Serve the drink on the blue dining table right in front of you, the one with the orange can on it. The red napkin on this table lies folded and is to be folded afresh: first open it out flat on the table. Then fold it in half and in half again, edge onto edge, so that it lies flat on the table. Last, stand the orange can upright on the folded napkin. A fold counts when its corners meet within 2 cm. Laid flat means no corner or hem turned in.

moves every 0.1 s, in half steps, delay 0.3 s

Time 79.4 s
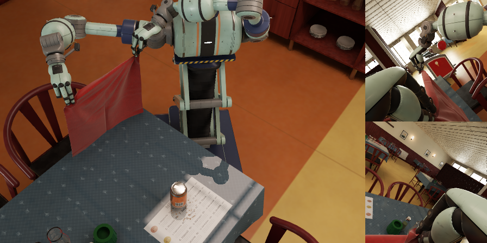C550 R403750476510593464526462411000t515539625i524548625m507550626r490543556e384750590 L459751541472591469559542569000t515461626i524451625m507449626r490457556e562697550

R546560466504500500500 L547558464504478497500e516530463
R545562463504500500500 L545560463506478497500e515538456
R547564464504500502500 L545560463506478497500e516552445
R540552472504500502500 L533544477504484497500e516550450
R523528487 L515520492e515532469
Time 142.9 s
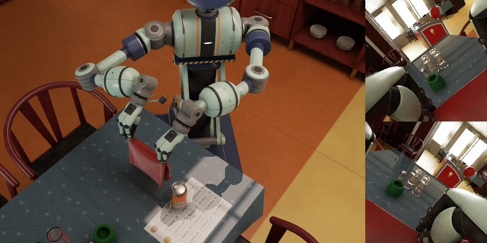C550 R450788471489599487438483423000t516540625i525551626m506550625r490543556e404772539 L484790445488598487568517571000t514462626i523450625m502453625r490457556e572753520

hold
hold
hold
hold
hold
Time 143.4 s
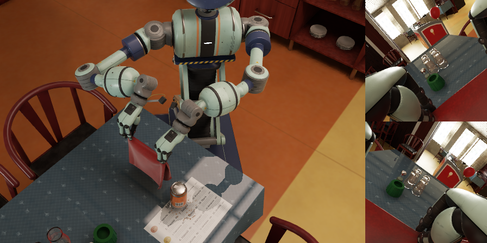C550 R450788471489599487438483423000t516540625i525551626m506550625r490543556e404772539 L484790445488598487568517571000t514462626i523450625m502453625r490457556e572753520

hold
hold
hold
hold
hold
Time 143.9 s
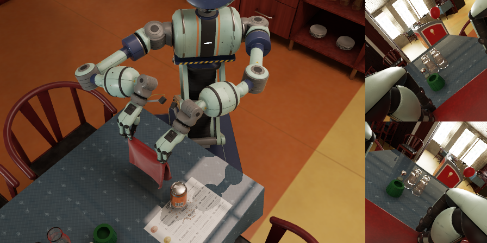C550 R450788471489599487438483423000t516540625i525551626m506550625r490543556e404772539 L484790445488598487568517571000t514462626i523450625m502453625r490457556e572753520

hold
hold
hold
hold
R487496486488500509500 L490492490490500510500
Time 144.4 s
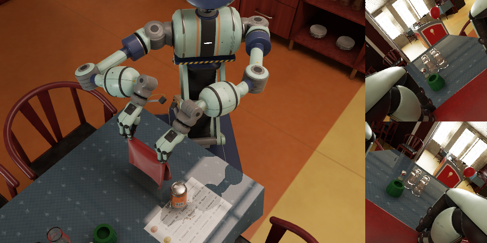C550 R450788471489599487438483423000t516540625i525551626m506550625r490543556e404772539 L484790445488598487568517571000t514462626i523450625m502453625r490457556e572753520

R475492470476500519500 L475486475479502523500
R472496464471500523500 L471490470474502527500
R475504470471500523500 L477500476473500524500
R492514493479500518500 L493512496480500516500
R511524517486500508500 L512522520487500511500
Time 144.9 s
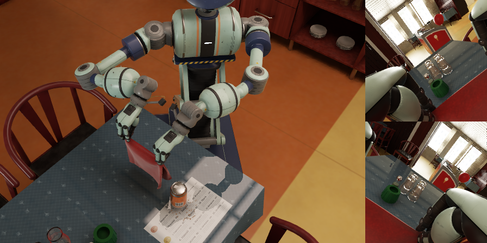C550 R447787466481595476440469426000t516540625i525551626m506550625r490543556e403772540 L480788441478595478566531568000t514462626i523451625m502453625r490457556e571757520

R527532535494500503500 L526530537
R533536541 L533536543
R527530538 L531530540500500500500
R522520530 L523522533e529520502
R523516529e511482479 L520516529e523512504
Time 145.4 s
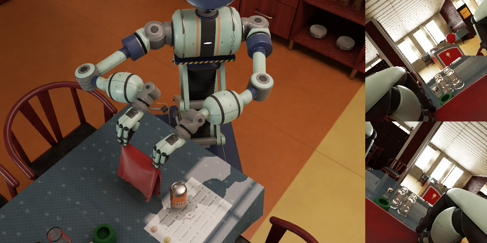C550 R449794468471588463445453431000t516540625i525551626m506550625r490543556e403777541 L482794443467588466561547563000t514462626i523451625m502453625r490457556e583766519

R525512530e507440474 L522514530e524510502
R523510533503500499500e511420472 L525514534503500499500
R523510533e515426472 L525514534504500497500
R524514536504500497500 L527516535
R528520540504500497500 L530520541502500496500
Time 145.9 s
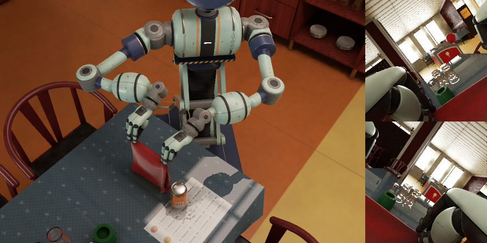C550 R455799476471588463445453431000t516540625i525551626m506550625r490543556e404767537 L488799450467588466561547564000t514462626i523451625m502453625r490457556e593770520

R534528546506500497500e545416459 L534528546505500496500
R531528549505502498500e548420458 L536530547505500496500
R531534547506502497500e549456461 L535534544505500496500
R531540544507502495500e551482462 L532540542506500494500
R530544541509500496500e550494463 L529546539507500492500
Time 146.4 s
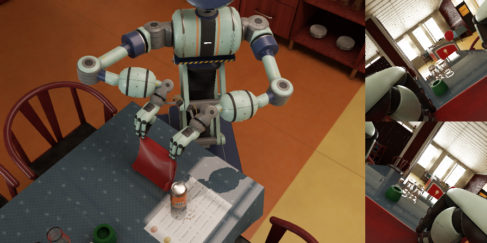C550 R462804485473590465444456430000t516540625i525551626m506550625r490543556e412750530 L496805460470590469562544565000t514462626i523451625m502453625r490457556e603775522

R531544540507500495500e544500465 L530544537506502494500
R530544541507500495500e545510468 L532544538506502494500
R530544541509500496500e541518470 L530546537507500492500
R528546540510500494500e534528475 L528546536507500490500
R526548539509500491500e527534480 L528546536509500491500
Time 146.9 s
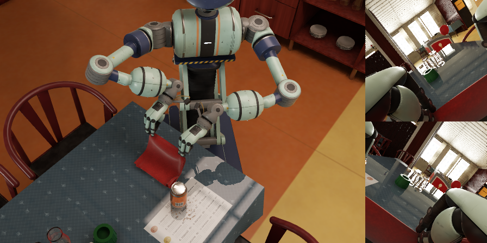C550 R472817497477593471442463428000t516540625i525551626m506550625r490543556e424748520 L505817472474593474565537567000t514462626i523451625m502453625r490457556e612780526

R527546538509500491500e527536483 L528546536509500491500
R529546539511500492500 L529548534507500490500
R529546539511500492500 L529548534508500489500
R527548538512500491500 L527548535510500490500
R523542533512500491500 L523542529510500490500
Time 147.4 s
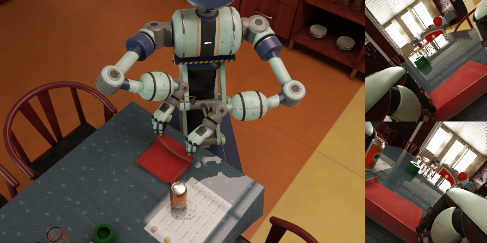C550 R479828506483596478440472425000t516540625i525551626m506550625r490543556e433757515 L512829481481596480567528569000t514462626i523450625m502453625r490457556e618784529

R513524518 L514524517
hold
R500500504
hold
hold
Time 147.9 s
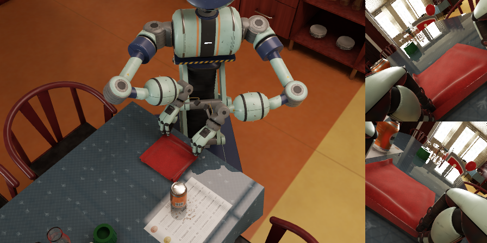C550 R485838513489598486438482423000t516540625i525551626m506550625r490543556e437765513 L518839488487598487568518571000t514462626i523450625m502453625r490457556e620787531

hold
hold
hold
hold
hold
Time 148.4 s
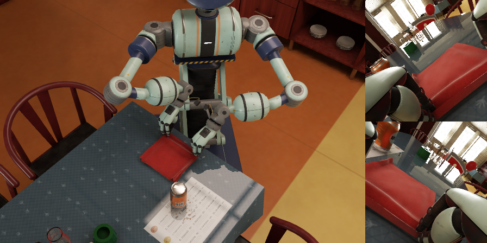C550 R485838513489598486438482423000t516540625i525551626m506550625r490543556e437765513 L518839488487598487568518571000t514462626i523450625m502453625r490457556e620787531

hold
hold
hold
hold
R500498500 L499498502
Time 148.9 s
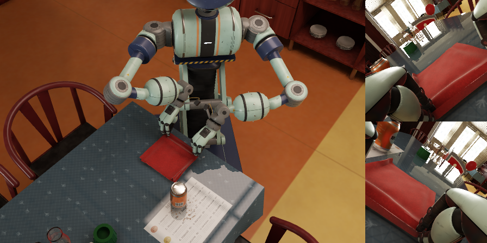C550 R485838513489598486438482423000t516540625i525551626m506550625r490543556e437765513 L518839488487598487568518571000t514462626i523450625m502453625r490457556e620787531

R502498501 Li498507497
R504498502504500497500t501514494i497495497m500497497r500499502 L501498503504500497500t502483494i499503498m503503497r500501502
R504498505507500495500t500500498i499505499m500506499r500499505 L502498505507500492500t501498497i500494499m503493499r500503506
R503498506509500491500t499490500i500512500m500513500r500498509e482484508 L502498508507500490500t501508498i500486500m503485500r500502506
R502496508510500490500t499488501i500512500m500513501r500498508 L502496508510500490500t500511499i500486499m502485500r500501506
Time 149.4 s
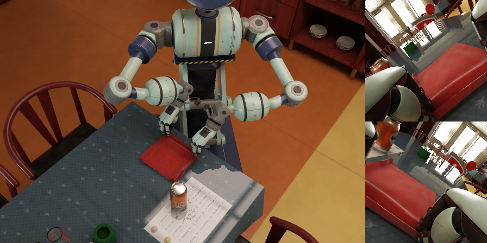C550 R485838513490599487438484423000t516540625i525552626m506551625r490543556e437765513 L518839488488599488568517571000t515462626i524450625m503452625r490457556e620786531

R503492506512500491500t499489501r500499505 L501494507513500489500m501488501r500501505
R502492505515500490500t500496500i499503500m500503500 L501494507513500489500i500496500m500496500
R501492503515500490500r500500501 L500494504512500486500t500501500e476470482
R501492503513500489500 L500492504512500486500i500501500m500501500
R501494503
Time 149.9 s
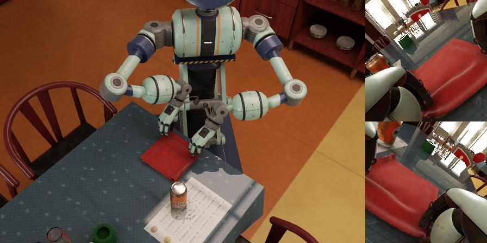C550 R486837514498600498437497422021t515529625i524565626m506565625r490540566e431761516 L519838489498600498569503572022t515471624i524434625m506435625r490460565e617781528

R501496503502500496500
hold
hold
R501492503503500499500 L500490504504502497500t500501500i500499500m500499500
R504486505504500497500 L502484505507502495500
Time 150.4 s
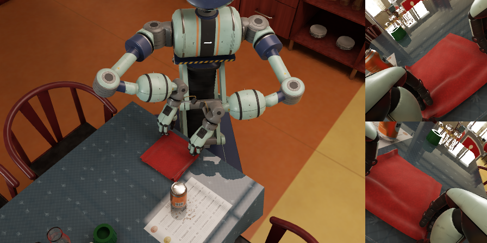C550 R487836515504600504437506422020t515529624i523565626m506565625r490540566e426760519 L520837490504600504569495572021t515471624i524435625m506435625r490460566e614776526

R510488510504500497500 L506486510
R513496514 L512494516
R513504514 L515502515
R510510510 L509510512
R506512506 L505516507
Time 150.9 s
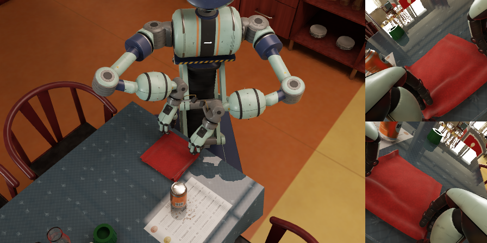C550 R488834515505600507437509423020t515529624i523565626m506565625r490540566e427759518 L520835491506600507569491571023t515472624i524435625m506435625r490460566e615774526

R503512504 L503516506
R503512504 L503514504
R503510504 L502510505
L500506504
hold
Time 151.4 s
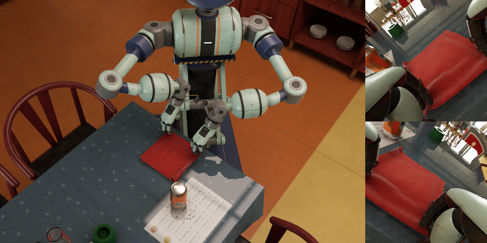C550 R490837517505600507437509422020t515529624i523565626m506565625r490540566e429762517 L523838493506600507569491571023t515472624i524434625m506435625r490460566e616777527

hold
L501498503
hold
hold
R500500504
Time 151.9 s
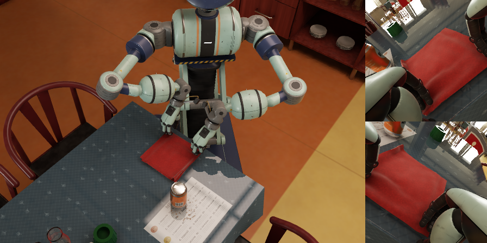C550 R490838517505600507437509422020t515529624i523565626m506565625r490540566e429762517 L523840493506600507569491571023t515472624i524435625m506435625r490460566e616777527

R500502504 L499500502
L501504503
R501504503 L500506504
R501504503 L500504504
R501504503 L500506504
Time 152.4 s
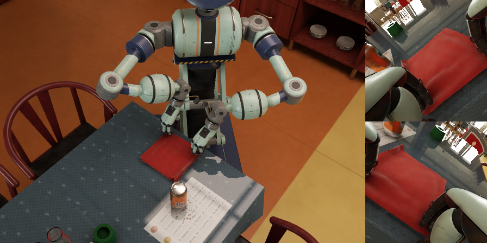C550 R490838517505600507437509422020t515529624i523565626m506565625r490540566e429763517 L523840493506600507569491571023t515472624i524435625m506435625r490460566e616777527

R501504503i501500500
hold
Ri501501500 Lm500499501
R500504504 Li500499501
Rm500500501
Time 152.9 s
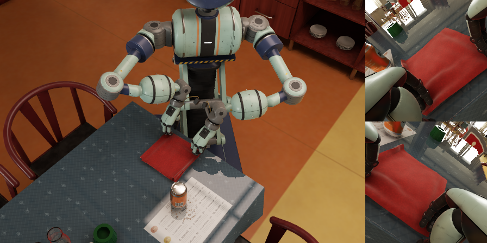C550 R490839517505600506437508423020t515529624i524564625m506565625r490540566e429763517 L523840493506600506569492572022t515472624i524435625m506435625r490460566e616778527

R501500503t500499500i500502501m500501501 L503502504t500501501i500497501m500497501
R496476500500496500500i500503501 L505472503500498500500t500505500i500493500m500493500
R492444493500492500500 L512434500496494503500t500508500i500488500m500488500
R485438482500488500500i500501500 L527412496492490507500t500510500i500488500m500489500
R478456470499482502500i500499500 L548414499490486506500t500511500i500490500m500490500
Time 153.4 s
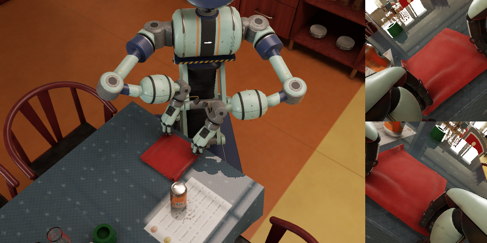C550 R490838517505600507438508422021t515529624i524565625m506565625r490540566e429762517 L523840493506600507569491572024t515473625i524434626m506433626r490460566e617777527

R480478457498474499500e454472534 L563426509493482505500t500511500i500492500m500492500e556466523
R488492450500470500500 L567436523498480504500e559464530
R494498444500468500500 L574444536500480500500
R498500442501468498500 L582446542501478498500
R499498440501468498500 L585452544501478498500
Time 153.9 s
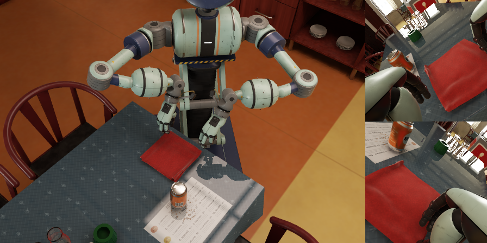C550 R486828507503600507455508411022t515528624i524565626m506565626r490540566e417753525 L536817494500600500558500581057t515489624i524417626m506417626r490460566e631766533

R501500439501466498500e491496509 L586460542501480498500
R505500441498466499500e496496503 L586468535501480498500
R507500442498466499500e501498498 L586472526500478500500
R506502444501464498500e505500496 L588476523502478501500
R506500444501464498500e509498491 L589478521501478498500
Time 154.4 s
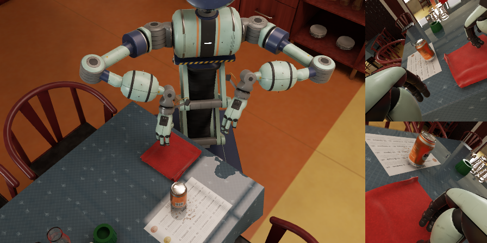C550 R485828492502600510481510402022t515528624i524565626m506565626r490540566e411751530 L557806503501600500543500590059t515490624i524416626m506416626r490460566e649760548

R507500445498464499500 L588480518501478498500
R508502443498464499500 L586482517501478498500
R508504443501464498500 L583486515501480498500
R507506445501464498500 L576490514500480500500
R503516445500464500500 L567494511500482500500
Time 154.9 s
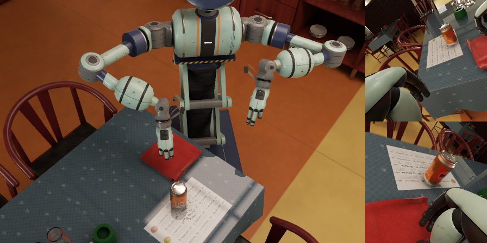C550 R487829474498599510518510402022t515528624i524565626m506565626r490540566e412750529 L583800509501600500521499598059t515490624i524416626m506416626r490460566e663758570

R497528446498466499500e534512471 L555496507500486500500
R497522464498476499500 L534498505500492500500
hold
L501498503
hold
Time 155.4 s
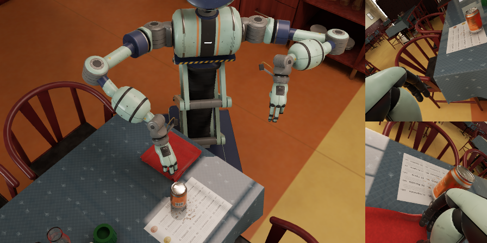C550 R487833459495599510546511412022t515528624i524565626m506565626r490540566e417752525 L599799511500600500507500600059t515490624i524416626m506416626r490460566e668758586

hold
hold
R500500504
R501502507
L499498502
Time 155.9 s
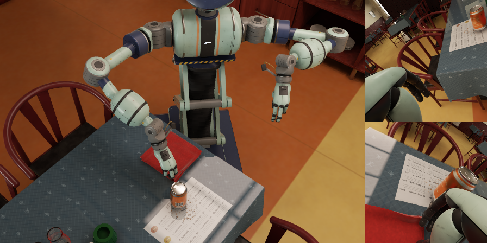C550 R488833459495599510547511412022t515528624i524565626m506565626r490540566e417752525 L599799511500600500507500600059t515490624i524416626m506416626r490460566e668758586

hold
hold
R508498507500484500500
R515496510500470500500
R516496509498464499500
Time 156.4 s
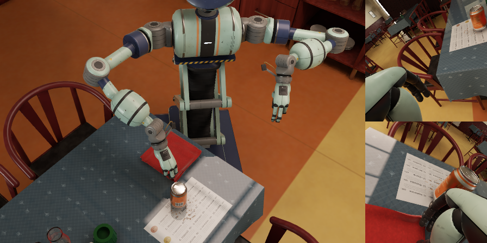C550 R488834460495599510547511412022t515528624i524565626m506565626r490540566e417752525 L599799511500600500507500600059t515490624i524416626m506416626r490460566e668758586

R513498505498466499500
R512500500500478500500
R511500497
R511502497
R510506494
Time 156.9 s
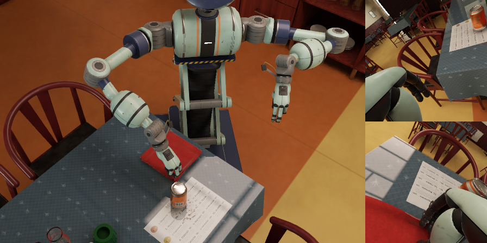C550 R491834460493599508569510428022t515528624i524565626m506565626r490540566e418753524 L599799511500600500507500600059t515490624i524416626m506416626r490460566e668758586

R509508496
R506512497
R504514497
R504512502
R503506504
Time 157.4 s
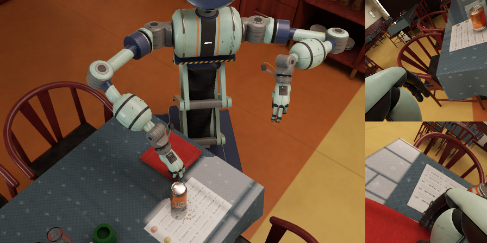C550 R494836458493599508569511429022t515528624i524565626m506565626r490540566e421754522 L599799511500600500507500600059t515490624i524416626m506416626r490460566e668758586

R500502504
hold
hold
hold
hold
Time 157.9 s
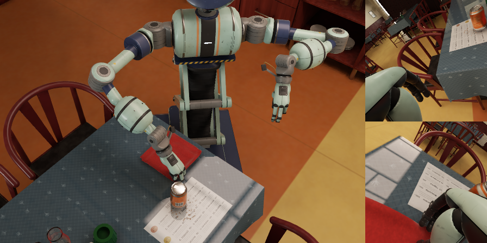C550 R494838458493599508569511429022t515528624i524565626m506565626r490540566e422755521 L599799511500600500507500600059t515490624i524416626m506416626r490460566e668758586

hold
R501496503
hold
hold
hold
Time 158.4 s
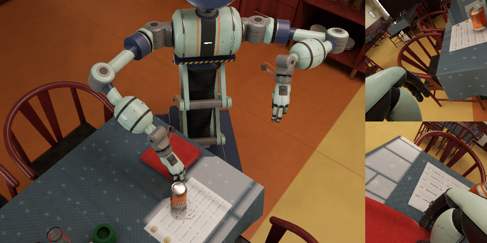C550 R494838458493599508569511429022t515528624i524565626m506565626r490540566e422755521 L599799511500600500507500600059t515490624i524416626m506416626r490460566e668758586

R500500504
R500502504
R500504504
R500504504
R498504504
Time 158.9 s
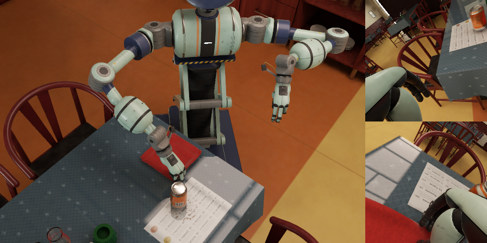C550 R494838457493599508569510429022t515528624i524565626m506565626r490540566e422756521 L599799511500600500507500600059t515490624i524416626m506416626r490460566e668758586

R497504505
R499506506
Rm500501500
hold
Ri500500499
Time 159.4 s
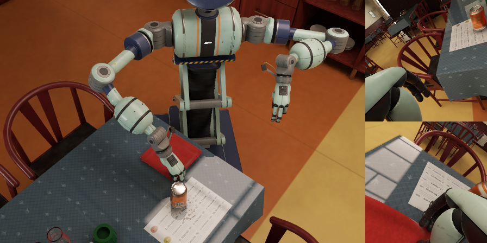C550 R494839457493599508569510429021t515528624i524565626m506565625r490540566e422756521 L599799511500600500507500600059t515490624i524416626m506416626r490460566e668758586

hold
R500478504500502500500t500497500i500504500m500506501
R497444505498508499500t500493500i500509500m500511501
R494416506496514498500t500490500i500511500m500511500
R493408508496520498500t500489500i500511500m500510500e495460509
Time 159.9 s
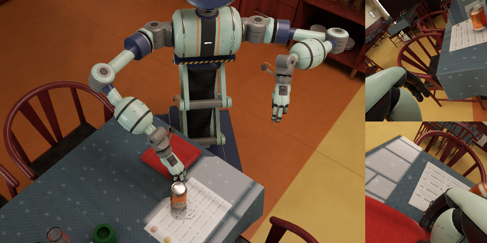C550 R494838458493599508569510428023t515528624i524565625m506566625r490540566e421756522 L599799511500600500507500600059t515490624i524416626m506416626r490460566e668758586

R499406502496524498500t500489500i500510500m500509500
R507406488496530500500t500489500i500510500m500509500
R512422470496534498500t500489500i500510500m500510500
R512448457496534498500t500489500i500511500m500511500
R513468439496532500500t500489500i500511500m500511500e562488461
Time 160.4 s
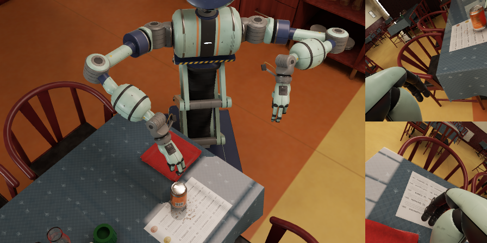C550 R494816457497600505556506417052t515514625i524581625m506581625r490540566e418744526 L599799511500600500507500600059t515490624i524416626m506416626r490460566e668758586

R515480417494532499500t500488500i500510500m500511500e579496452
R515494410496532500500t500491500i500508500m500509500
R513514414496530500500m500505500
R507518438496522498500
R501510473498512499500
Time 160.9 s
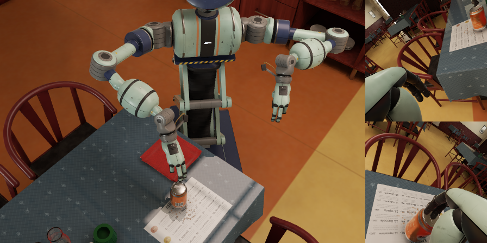C550 R498805437499600502525502403090t515494625i524599625m506599625r490540566e432740518 L599799511500600500507500600059t515490624i524416626m506416626r490460566e668758586

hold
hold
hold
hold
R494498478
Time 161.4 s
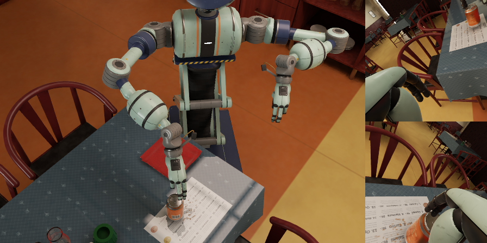C550 R499808429500600501514501401093t515493624i524601625m506601625r490540566e439743514 L599799511500600500507500600059t515490624i524416626m506416626r490460566e668758586

R487496457500502500500
R487496452498504499500
R487498457498504499500
R485504460
R489512466
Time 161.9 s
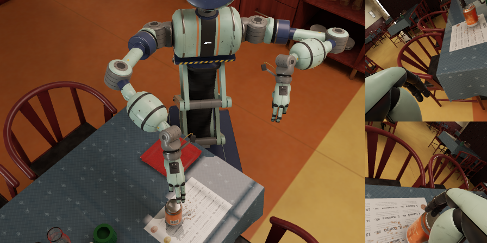C550 R497807420500600500513500401093t515493624i524601625m506601625r490540566e443745512 L599799511500600500507500600059t515490624i524416626m506416626r490460566e668758586

R491526479497502501500e551536482
R493540492
R497548501
R499548506500500500500
R499528506
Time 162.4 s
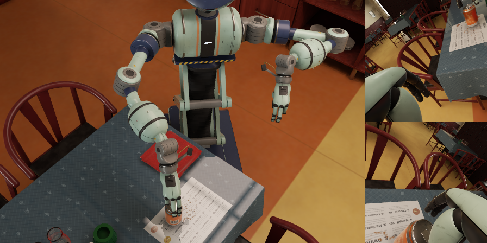C550 R494813412500600500511500401093t515493624i524601625m506601625r490540566e450751509 L599799511500600500507500600059t515490624i524416626m506416626r490460566e668758586

R499508506
hold
hold
Rt500502500i500496500m500497500
Rt500504500i500494500m500495500
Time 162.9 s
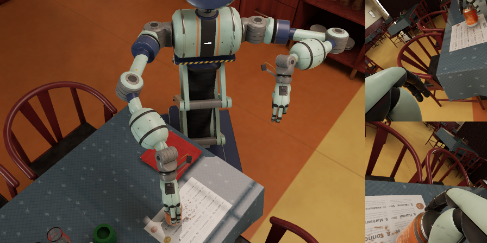C550 R494820411500600500511500401093t515493624i524601625m506601625r490540566e450755509 L599799511500600500507500600059t515490624i524416626m506416626r490460566e668758586

Rt500504500i500494500
Rt500504500i500495500m500495500
Rt500504500i500494500m500495500
Rt500504500i500494500m500495500
Rt500503500i500494500m500495500
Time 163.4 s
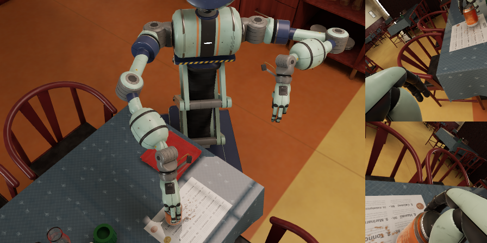C550 R494820411500600500511500401082t515497625i524594625m506596625r490540566e450755509 L599799511500600500507500600059t515490624i524416626m506416626r490460566e668758586

Rt500503500i500499500m500495500
Rt500503500i500501500m500495500
Rt500503500m500499500
Rt500503500m500501500
Rt500503500
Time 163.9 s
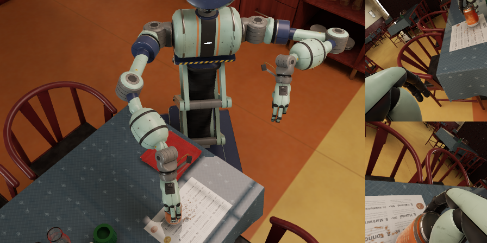C550 R494820411500600500511500401071t515502625i524588625m506589625r490540566e450755509 L599799511500600500507500600059t515490624i524416626m506416626r490460566e668758586

Rt500503500m500501500
Rt500503500
Rt500503500
Rt500503500
Rt500503500
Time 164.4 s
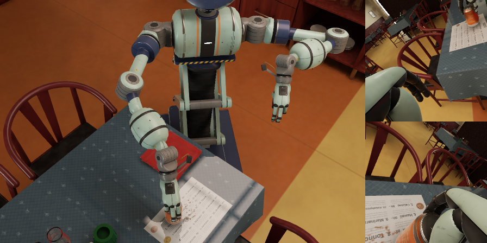C550 R494820411500600500511500401067t515507625i524589625m506590625r490540566e450755509 L599799511500600500507500600059t515490624i524416626m506416626r490460566e668758586

Rt500503500
Rt500501500i500498500m500499500
Rt500508499i499494500m500495499r500500498
Rt501515498i499491500m500491499r500500497
Rt501520498i499490500m500489499r500500497
